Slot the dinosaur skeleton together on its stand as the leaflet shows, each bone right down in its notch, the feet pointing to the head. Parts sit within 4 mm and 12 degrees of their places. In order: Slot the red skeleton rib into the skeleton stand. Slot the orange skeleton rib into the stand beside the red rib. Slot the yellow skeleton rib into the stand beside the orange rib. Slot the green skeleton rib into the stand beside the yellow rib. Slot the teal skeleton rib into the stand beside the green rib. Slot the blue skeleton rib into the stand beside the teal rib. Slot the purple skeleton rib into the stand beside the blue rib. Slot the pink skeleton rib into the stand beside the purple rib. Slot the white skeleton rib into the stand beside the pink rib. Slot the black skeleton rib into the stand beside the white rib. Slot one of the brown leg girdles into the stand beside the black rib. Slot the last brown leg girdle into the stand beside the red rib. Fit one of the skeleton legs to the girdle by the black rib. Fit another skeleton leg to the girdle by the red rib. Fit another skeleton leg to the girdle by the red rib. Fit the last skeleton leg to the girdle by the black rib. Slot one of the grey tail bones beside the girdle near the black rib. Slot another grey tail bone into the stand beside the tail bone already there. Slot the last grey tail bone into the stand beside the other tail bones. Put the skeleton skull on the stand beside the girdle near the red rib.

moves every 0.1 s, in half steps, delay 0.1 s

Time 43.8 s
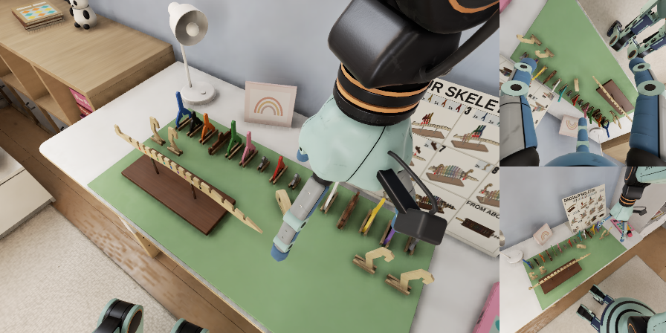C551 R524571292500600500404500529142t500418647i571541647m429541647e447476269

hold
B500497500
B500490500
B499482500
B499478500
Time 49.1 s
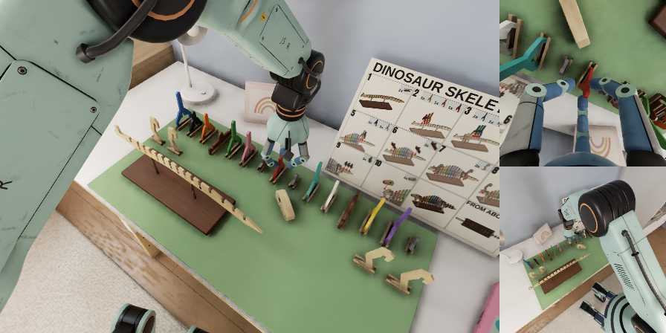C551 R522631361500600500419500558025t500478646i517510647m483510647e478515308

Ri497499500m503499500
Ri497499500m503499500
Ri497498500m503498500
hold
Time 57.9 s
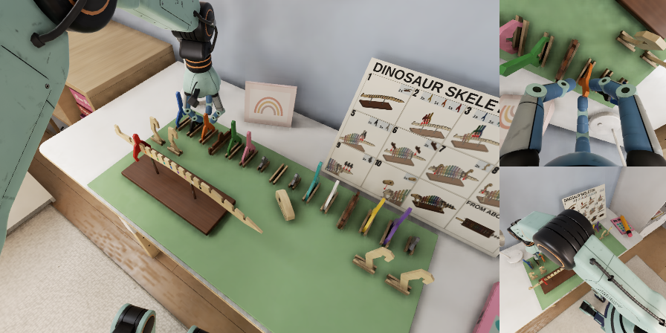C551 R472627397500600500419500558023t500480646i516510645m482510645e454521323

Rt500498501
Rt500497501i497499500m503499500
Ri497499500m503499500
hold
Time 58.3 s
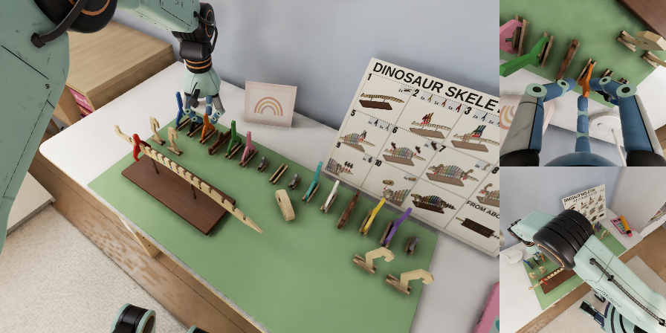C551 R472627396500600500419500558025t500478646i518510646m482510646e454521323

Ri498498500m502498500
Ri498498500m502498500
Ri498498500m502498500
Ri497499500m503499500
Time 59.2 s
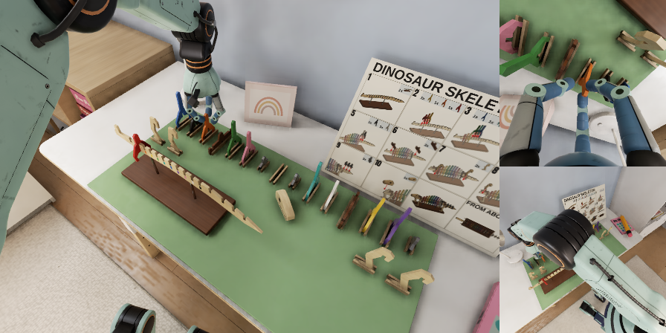C551 R472627397500600500419500558018t500477646i512507647m487507647e454521323

Rm504501500
R500498500
R500488500
R500476500
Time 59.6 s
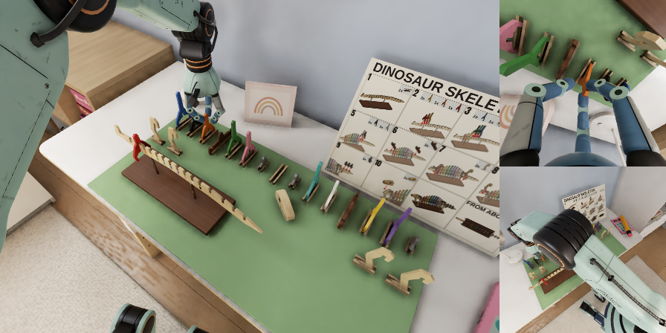C551 R472627396500600500419500558019t500477646i512508648m487509648e454521323

R500456497
R496436495
R486422482
R472418467
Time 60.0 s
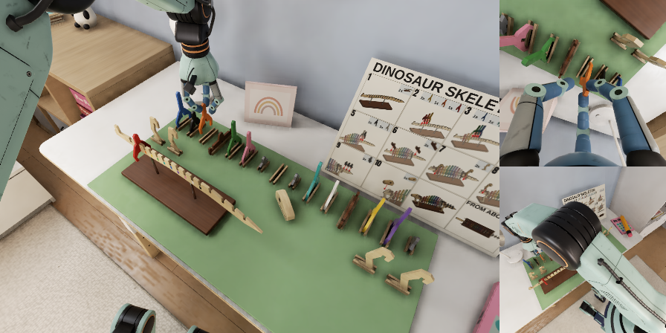C551 R471615395500600500419500558019t500477646i512508648m487509648e453516320

R456426452
R444438441
R438456433
R431466428
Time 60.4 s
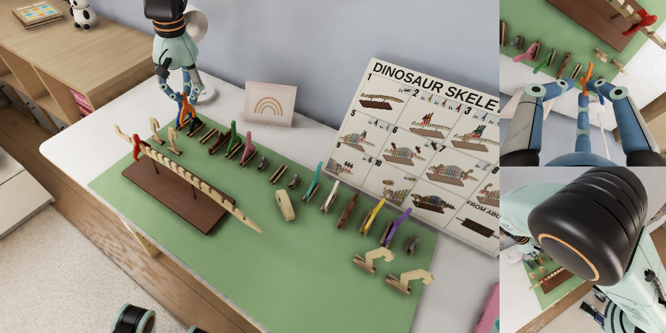C551 R461600384500600501419500558019t500477646i512508648m487509648e448500309

R432472424
R435476424
R438490429
R442506437
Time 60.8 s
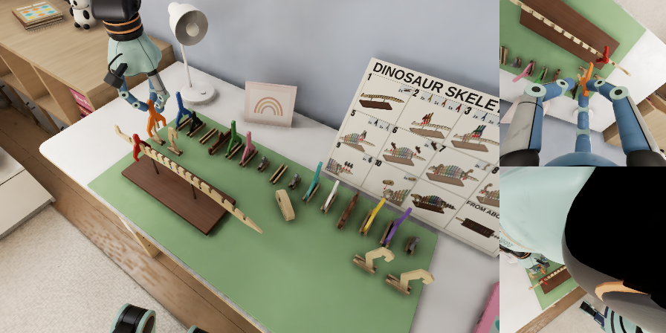C551 R448595370500600501419500558019t500477646i512508648m487509648e441487295

R462530461
R482548487
R496542499
R502524501
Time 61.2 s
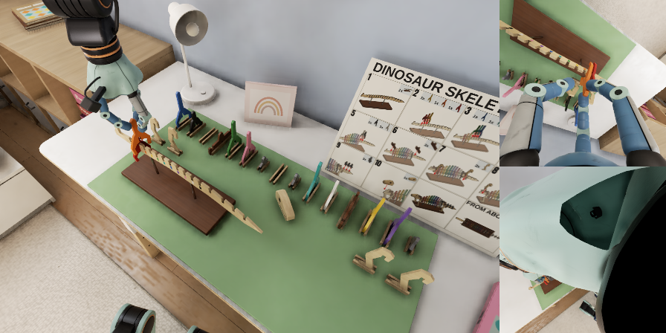C551 R440602361500600500419500558019t500477646i512508648m487509648e439484292

hold
R500502500
hold
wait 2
R500502500501504496500
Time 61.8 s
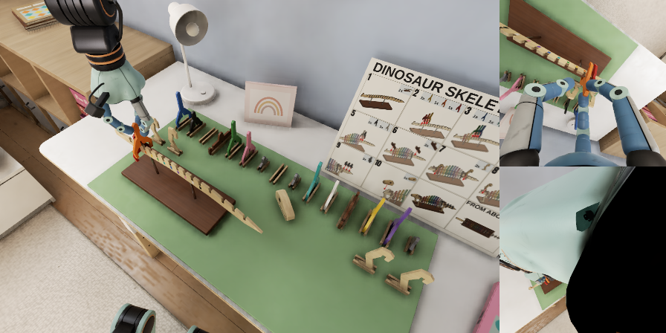C551 R440604361500600500419500558019t500477646i512508648m487509648e439486294

R500502500502508494500
R500502500501506496500
R502504501500504497500
R502512501
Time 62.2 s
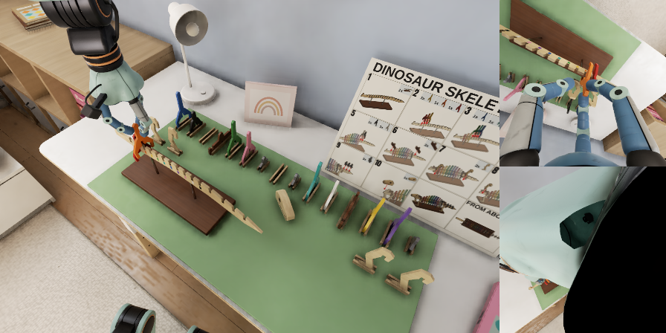C551 R440604361503600501421502561019t500477646i512508648m487509648e439486294

R501518498
R501522498
R500522500
R499520502
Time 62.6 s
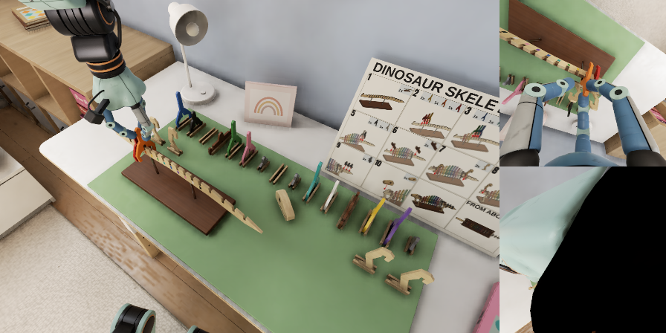C551 R440607361504600500422503562019t500477646i512508648m487509648e439487296

R500518500
R502512501
R502508501
hold
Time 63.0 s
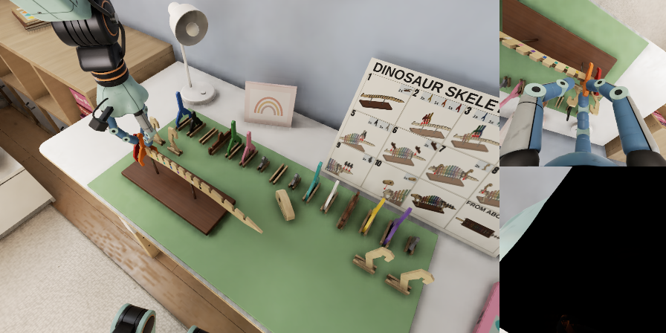C551 R440612361504600500422503562019t500477646i512508648m487509648e439489298

hold
hold
Rt500503501i503501500m497501500
hold
Rt500503501i502502500m498502500
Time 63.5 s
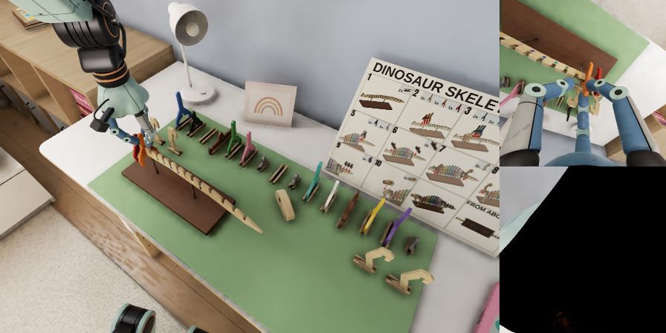C551 R440612361504600500422502562019t500478647i513508648m487509648e439489298

Rt500503501i502502500m498502500
Rt500503501i503502500m497501500
Rt500503501
Rt500504500i503501500m497501500
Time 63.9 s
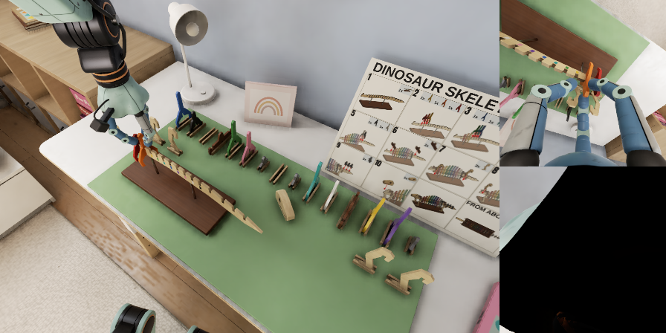C551 R440612361504600500422503562021t500482648i516510648m484511648e439489299

Rt500505499i503501499m497501499
Rt500506499
Rt500506498
Rt500505499m500500499
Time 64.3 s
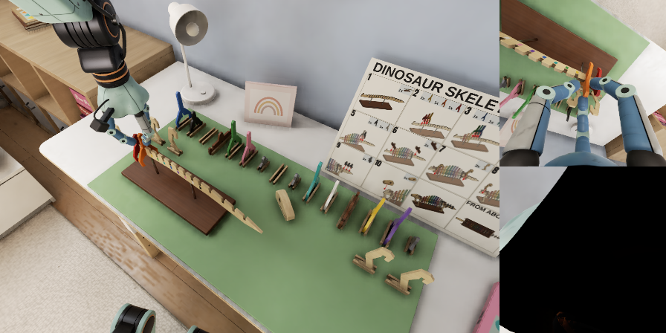C551 R440612361504600500422503562022t500486648i518511647m481512648e439489299

hold
R500498500
R498482499
R504462498
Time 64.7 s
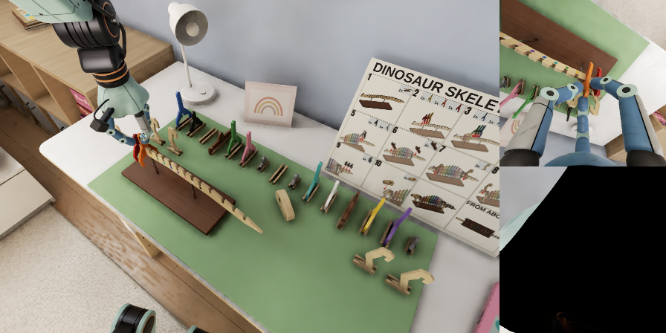C551 R440612361504600500422503562019t500492647i519511647m480512647e439489298

R526450495
R554448488
R580470480
R598496473
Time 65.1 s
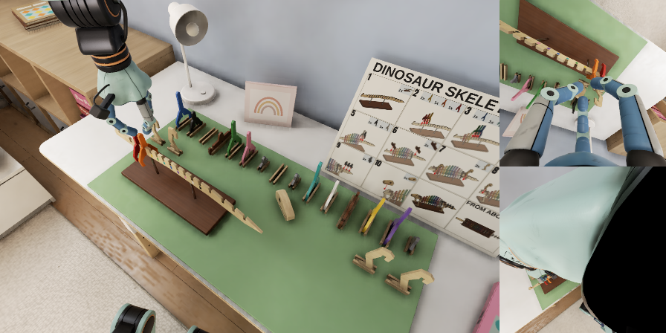C551 R444604360504600501421502562019t500492647i520511647m480512647e440484292

R606510472499498502500
R609510472
R606510472
R604512471
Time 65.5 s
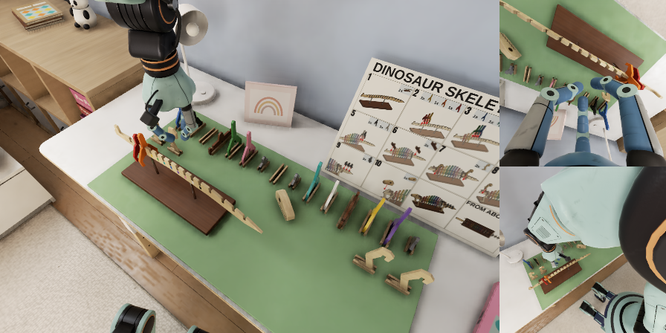C551 R469603354502600500421501561019t500492647i520511647m480512647e447484290

R603512472500498500500
R606510472
R604512471
R604514471
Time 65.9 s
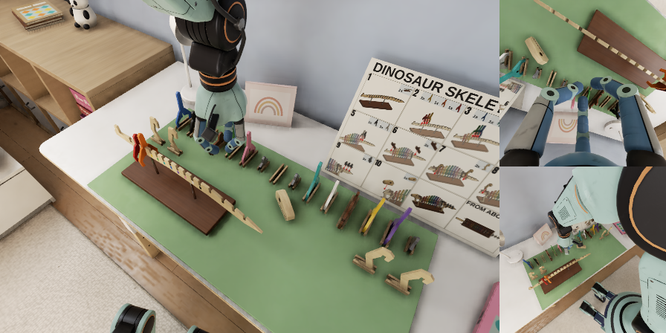C551 R489605348501600501420500560019t500492647i520511647m480512647e456486290

R604514471
R606512469498498499500
R602510471
R600510473
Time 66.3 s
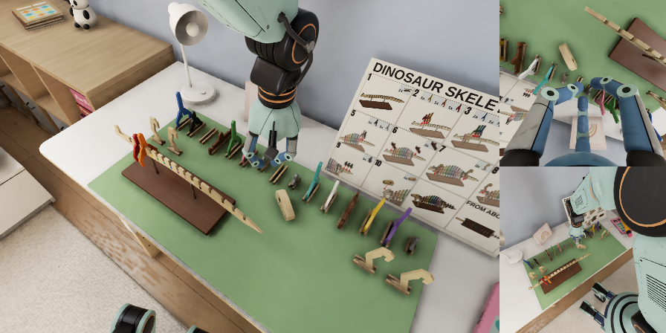C551 R515608341501600500420500560019t500492647i520511647m480512647e467491291

R602510474500498500500
R602510474
R603512472
R603512472
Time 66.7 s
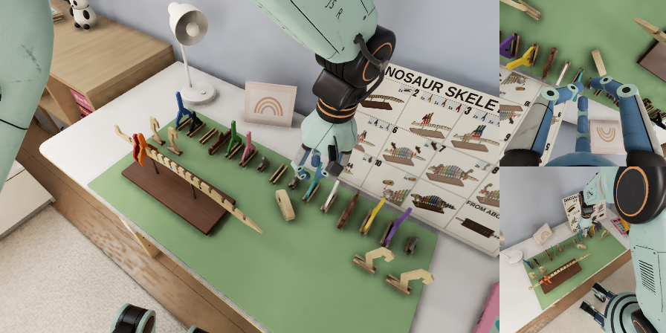C551 R538610335500600500419500559019t500492647i520511647m480512647e480499292

R602512474
R602512474500498500500
R592514477
R578518479
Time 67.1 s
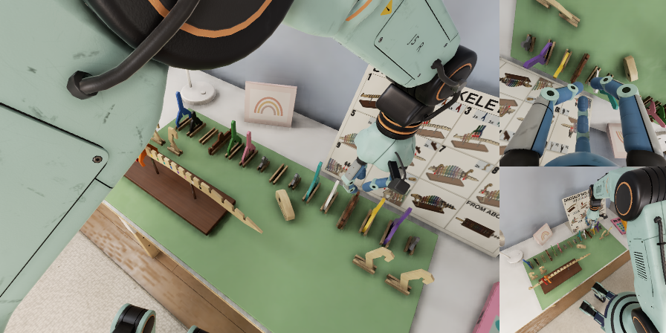C551 R560612329499600500419500558019t500492647i520511647m480512647e493510290

R548520489
R521518496
R506510499
hold
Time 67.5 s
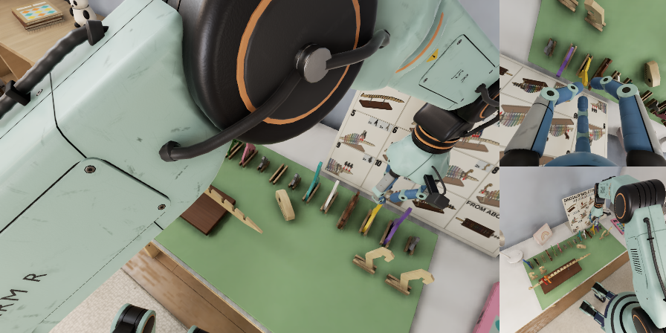C551 R572616326499600500419499558019t500492647i520511647m480512647e501520289

hold
hold
hold
R498514499
R500528497
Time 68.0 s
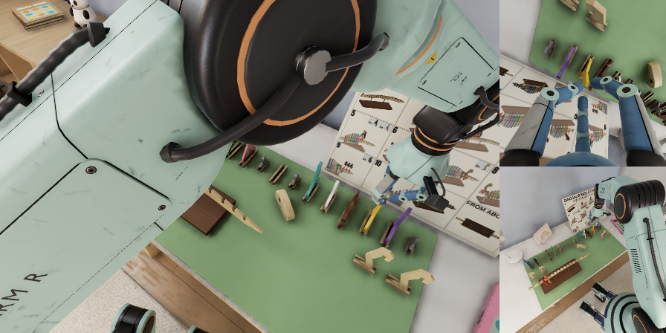C551 R572617326500600500419500558019t500492647i520511647m480512647e501520289

R501532496
R501528498
R500518500
R500506500
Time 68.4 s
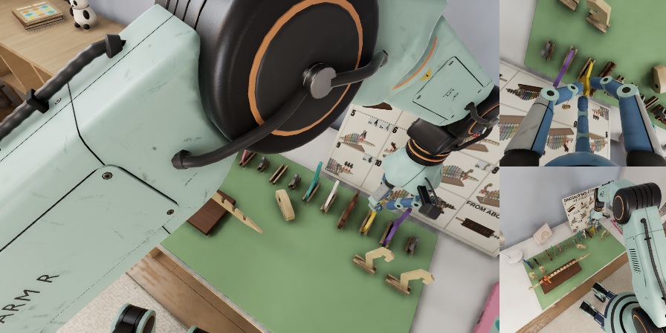C551 R572623325500600500419500558019t500492647i520511647m480512647e503522290

hold
hold
Ri497499501m502498501
hold
Rm502498501
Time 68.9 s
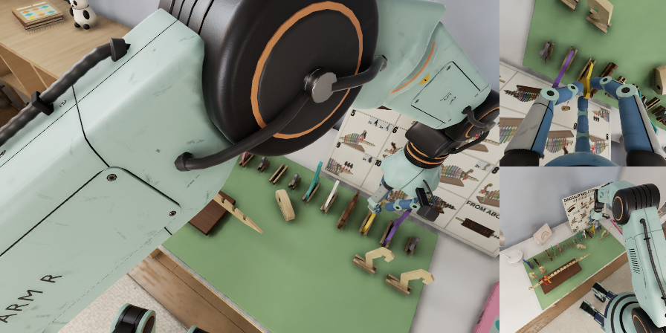C551 R572624325500600500419500558019t500492647i519511647m481511647e503523290

Ri497498500m503499500
Ri497498500m503499500
Ri497498500m503498500
Ri496497499m503498500
Ri496497499m504498499
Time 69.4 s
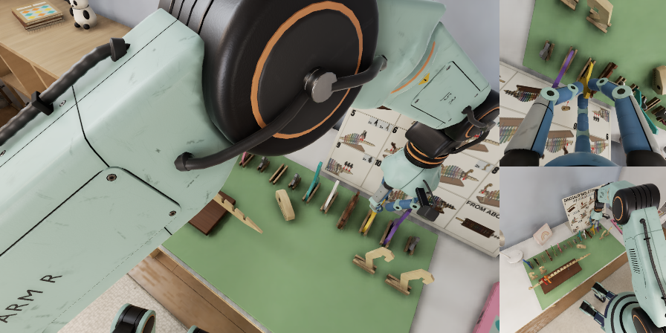C551 R572624325500600500419500558013t500492647i515509648m484509648e503523290

Ri496497499m504498499
Ri495498498m505498498
Ri495498498
hold
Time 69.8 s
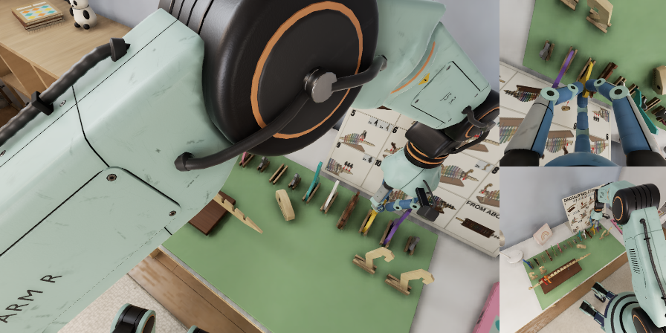C551 R572624325500600500419500558008t500492647i512506647m487507647e503523290

R500498500
R500488500
R500476500
R500456500
R497436500
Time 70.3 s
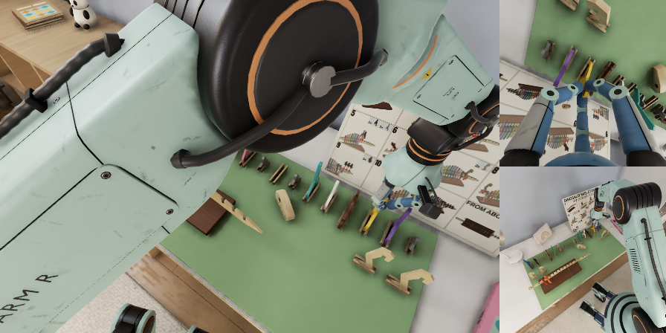C551 R572621325500600500419500558007t500492647i512506647m487507647e502521289

R482420504
R466412509
R441420516
R420436520
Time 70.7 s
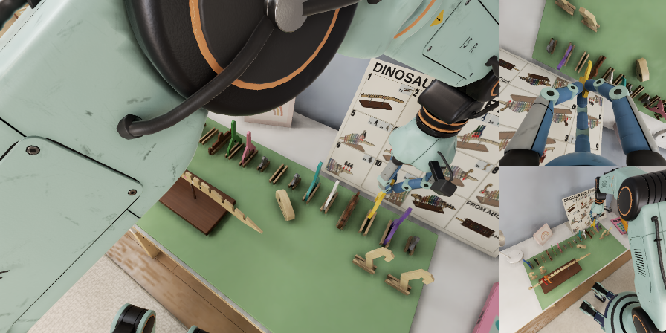C551 R568605326500600500419500558007t500492647i512505647m487507647e496512288

R408456523
R401474526
R400486527
R400490530
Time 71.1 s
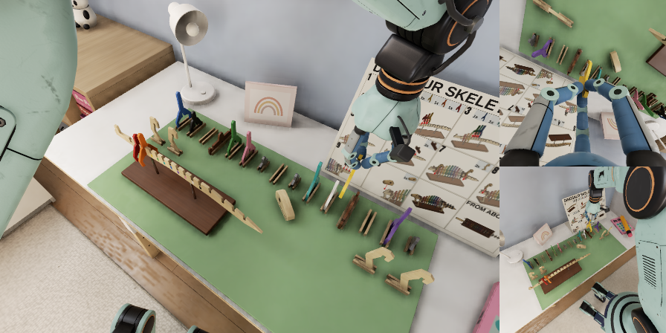C551 R549595331501600500419500558007t500492647i512505647m487507647e482497287

R401492528
R398494526
R396494525
R396496525
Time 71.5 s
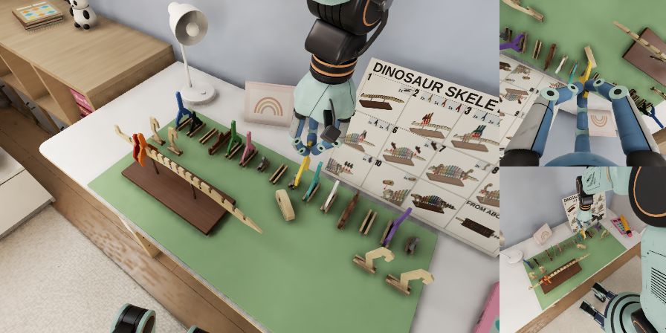C551 R527593337501600500419500558007t500492647i512505647m487507647e469489287

R399496524
R402494524
R402494524
R400494523
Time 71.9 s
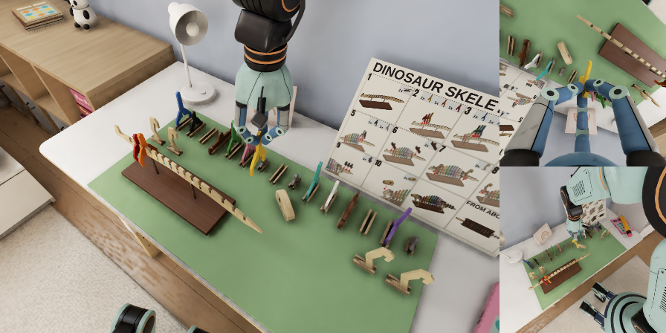C551 R507592342501600500419500558007t500492647i512505647m487507647e457484285

R398494526
R397494528
R397494528
R398494529
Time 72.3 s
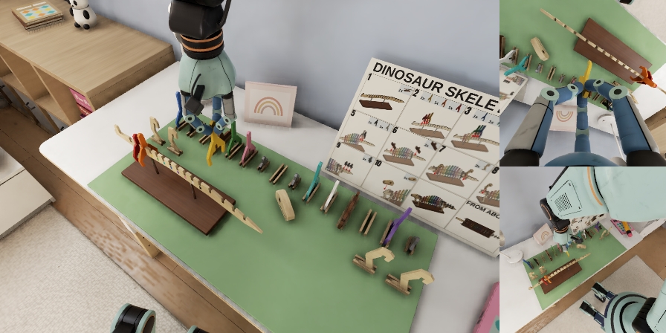C551 R485591347501600500419501558007t500492647i512505647m487507647e449481283

R400498527
R405500526
R409508524
R416520522
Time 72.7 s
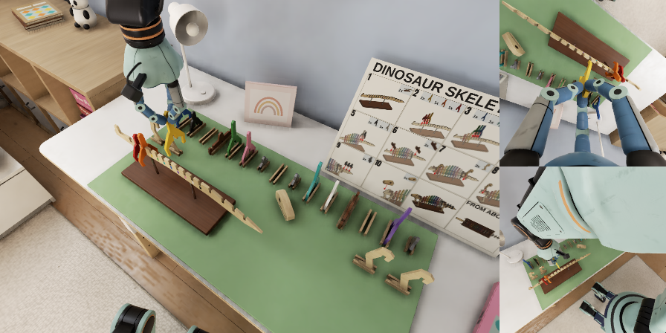C551 R459590354501600500419501558007t500492647i512505647m487507647e443480283

R436540519
R460550513
R484542505
R496524502
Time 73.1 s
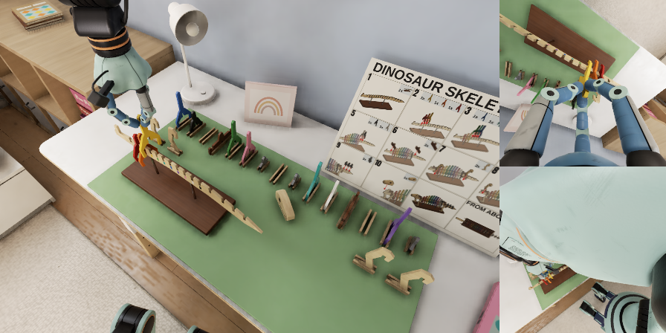C551 R446596358501600500419501558007t500492647i512505647m487507647e440482289

R500510500
hold
hold
hold
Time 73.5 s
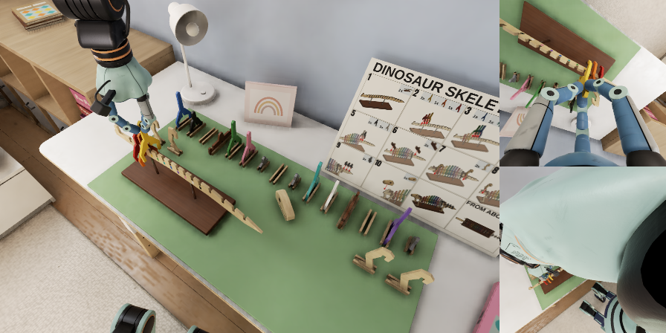C551 R445601358500600500419500558007t500492647i512505647m487507647e440484290

hold
R500506497501506498500
R500512497500512497500
R500518497
R498522499
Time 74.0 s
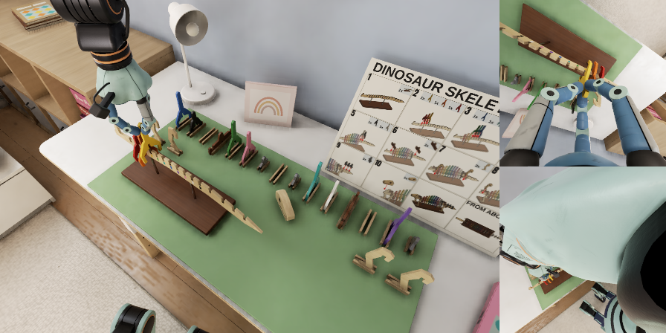C551 R445602358501600500421501562007t500492647i512505647m487507647e440484291

R498522499
R498522499
R500520500
R500518500
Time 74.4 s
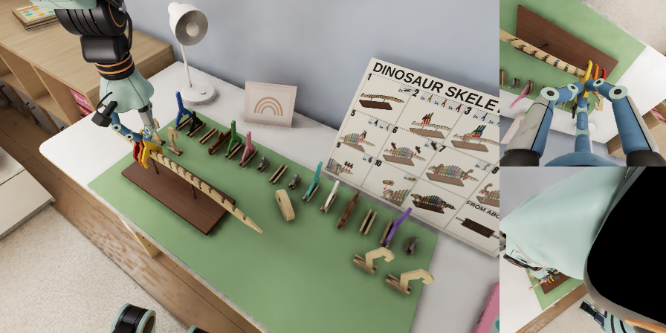C551 R444607357501600500422501562007t500492647i512505647m487507647e440485293

R500514500
R500510500
hold
hold
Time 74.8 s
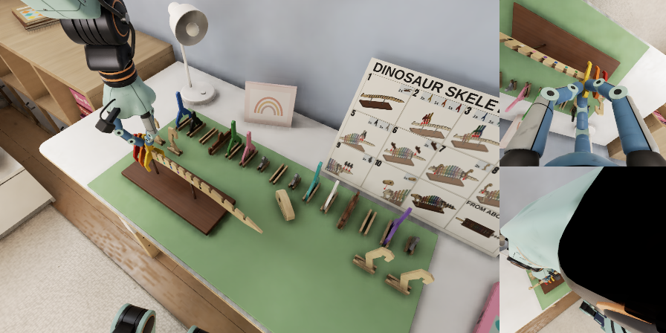C551 R444610358501600500422501562007t500492647i512505647m487506647e441487295

hold
Ri503501500m497501500
hold
Ri502502500m498502500
Ri502502500m498502500
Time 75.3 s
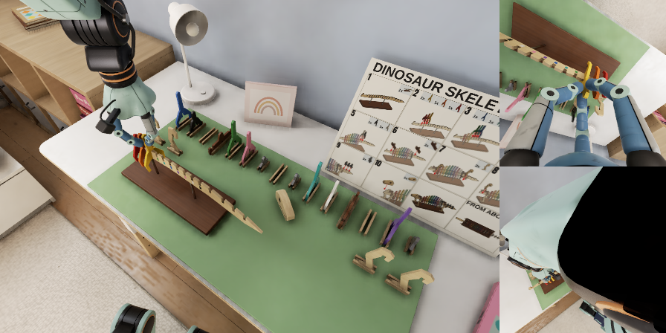C551 R444610357501600500422501562010t500492647i514506647m485507647e441487295

Ri502502500m498502500
Ri502502500m498502500
Ri502502500m498502500
Ri502502500m498502500
Ri502502500m498502500
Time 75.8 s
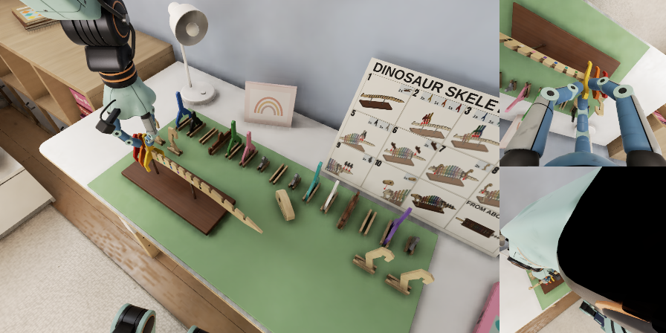C551 R444610357501600500422501562015t500492647i517509647m482510647e441487295

Ri502502500
Ri502502500
hold
R500498500
R500482500
R502464501
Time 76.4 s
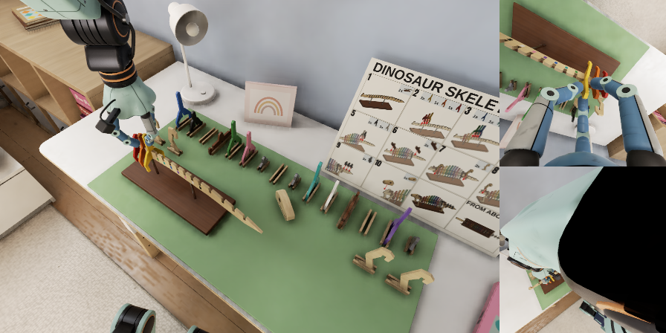C551 R444609357501600500422501562019t500492647i519511647m480512647e441487295

R512446507
R529438514
R557464528500498500500
R578500539
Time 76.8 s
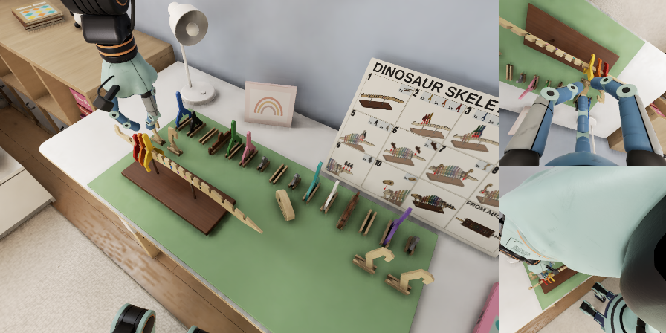C551 R449598360501600500422501562019t500492647i519511647m480512647e441483290

R591524546500498500500
R591534546500496500500
R591536546
R586534545500498500500
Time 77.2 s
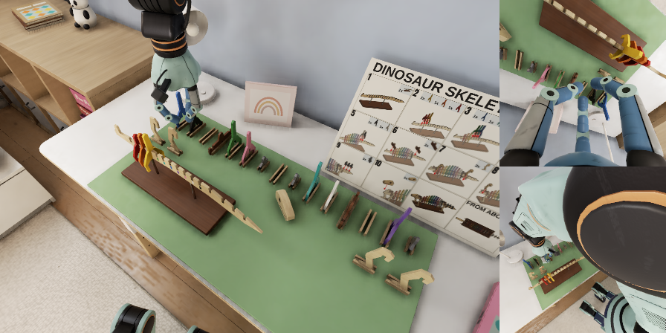C551 R466602368500600500420500561019t500492647i519511647m480512647e448490299

R588534543500496500500
R584534541
R571534536503498500500
R551532528
